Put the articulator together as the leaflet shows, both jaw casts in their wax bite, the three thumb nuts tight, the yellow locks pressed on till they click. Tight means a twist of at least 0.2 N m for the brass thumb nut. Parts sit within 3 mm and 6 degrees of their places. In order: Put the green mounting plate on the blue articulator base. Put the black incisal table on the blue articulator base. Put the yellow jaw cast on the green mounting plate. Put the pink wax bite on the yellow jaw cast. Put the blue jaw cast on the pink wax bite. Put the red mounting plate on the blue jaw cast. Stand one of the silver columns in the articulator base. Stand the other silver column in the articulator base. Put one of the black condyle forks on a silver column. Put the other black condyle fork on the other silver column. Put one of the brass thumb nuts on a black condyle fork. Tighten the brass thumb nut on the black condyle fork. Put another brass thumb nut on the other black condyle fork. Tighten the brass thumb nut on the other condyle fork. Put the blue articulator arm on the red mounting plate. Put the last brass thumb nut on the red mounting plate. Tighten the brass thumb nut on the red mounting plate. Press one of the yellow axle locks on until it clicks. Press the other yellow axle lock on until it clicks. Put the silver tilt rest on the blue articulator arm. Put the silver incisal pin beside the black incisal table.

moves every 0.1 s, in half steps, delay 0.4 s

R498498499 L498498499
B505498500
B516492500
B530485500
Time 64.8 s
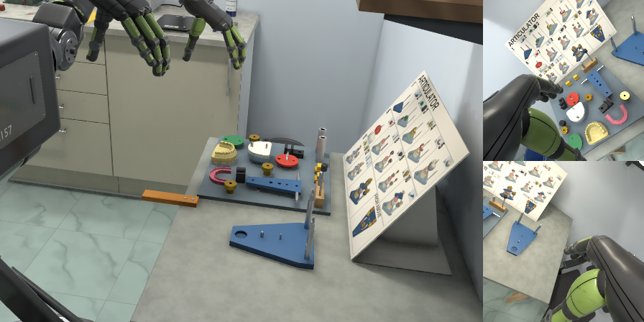C530 R458566440500600500597500477096t515488623i521606624m504606625r487607622l472604602e406535375 L488593521500600500402500522096t515512623i521394624m504394625r487393622l472396602e418547588

R511504485 B540480500
L513502486 B544478500
B540480500
B530486500
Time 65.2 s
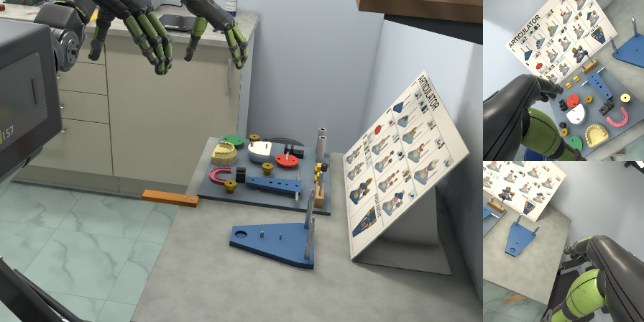C530 R460566438501600499597499477096t515488623i521606624m504606625r487607622l472604602e409535374 L490592519500600499402501522096t515512623i521394624m504394625r487393622l472396602e421547586

B515493500
hold
hold
hold
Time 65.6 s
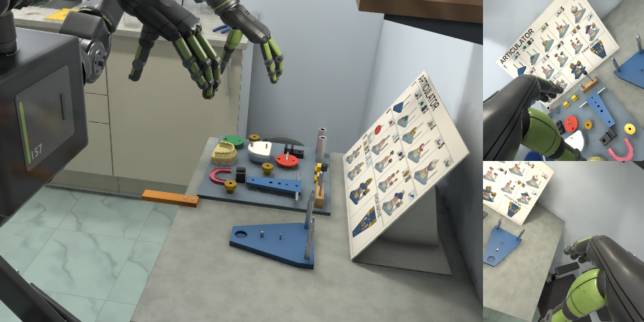C530 R480567422499600500597501477096t515488623i521606624m504606625r487607622l472604602e425536360 L509593503499600501403499522096t515512623i521394624m504394625r487393622l472396602e436546573

hold
hold
hold
hold
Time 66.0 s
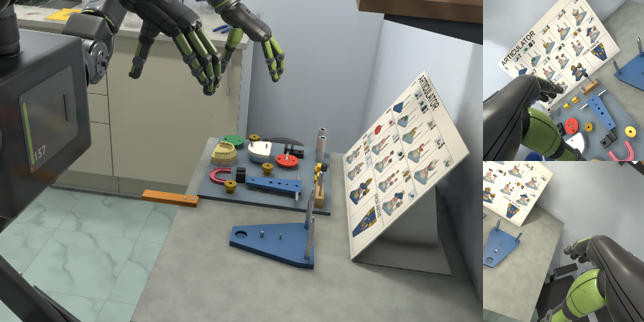C530 R478566424500600499597499478096t515488623i521606624m504606625r487607622l472604602e427535358 L508592504500600500402500522096t515512623i521394624m504394625r487393622l472396602e439547572

hold
hold
hold
Li501500500r500513502l500503502
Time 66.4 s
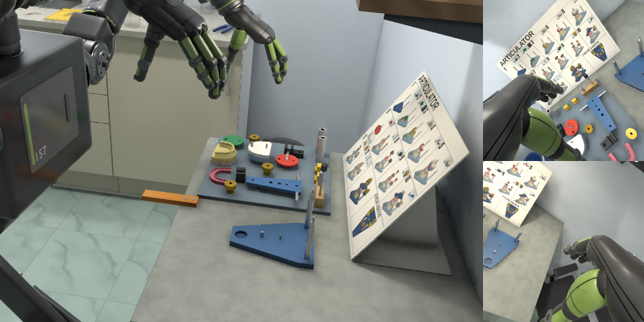C530 R480567422500600500597500477096t515488623i521606624m504606625r487607622l472604602e428535358 L510593503499600500403499522096t515512623i521394624m504394625r487393622l472396602e440547571

Li502500500m501500500r501546492l502524507
Li502500500m502500500r502560468l506556494
Lr502547450l507559464
Lr502519457l504535454
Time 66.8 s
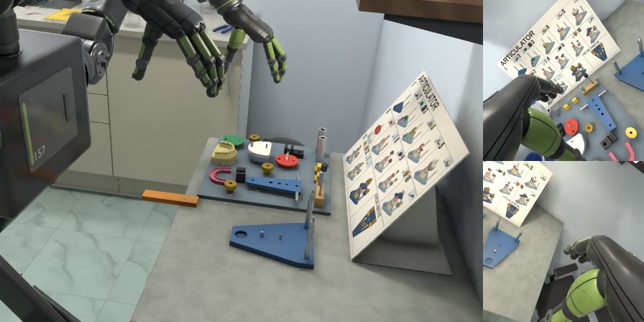C530 R479566423500600500597500477096t515488623i521606624m504606625r487607622l472604602e428535358 L509593504500600500402500522096t515512623i521394624m504394625r487394622l472396602e439547571

Ll501507469
Ll500499487
Lr500499497
R495498482500502500500 Lr500500498
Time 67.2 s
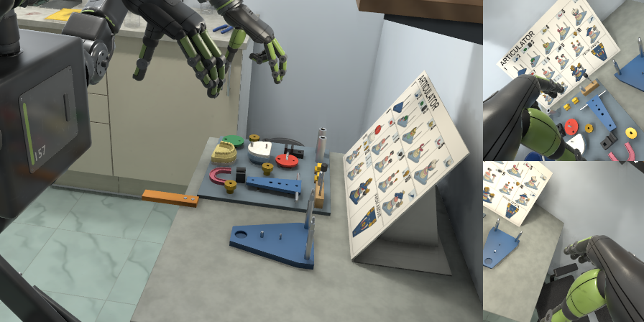C530 R479566422500600500597500477096t515488623i521606624m504606625r487607622l472604602e428535358 L509593503500600500402500522096t515512623i523394624m506394625r490460581l479460582e440547571

R491498463500506500500 Lr500500499
R486498445500512500500
R482498430500516500500
R480498424500518500500
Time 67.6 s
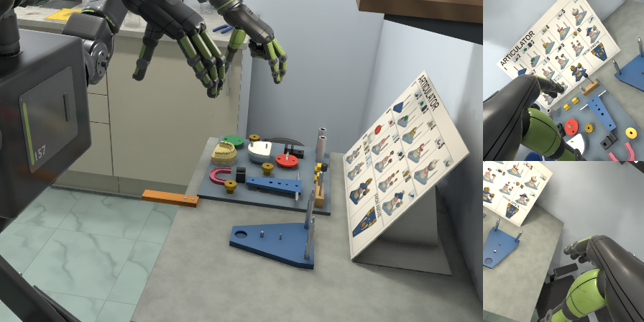C530 R479566422500600500597500477096t515488623i521606624m504606625r487607622l472604602e428535358 L509593504500600500402500522096t515512623i523394624m506394625r490460567l478461560e440547571

R480498424500520500500e461518462
R482500425500522500500e459518465
R482498425500522500500
R482498425498522499500
